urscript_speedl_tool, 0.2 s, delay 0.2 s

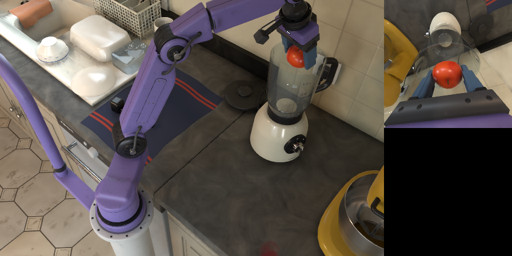R 259 614 759, 29 94 18, -52 0 85, 64. Camera 971, -2 76 65, 100 2 0

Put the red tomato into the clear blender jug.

speedl(in_tool([0.036, -0.002, 0.120, -0.01, 0.30, 0.00]), a=5)
rq_move(104)
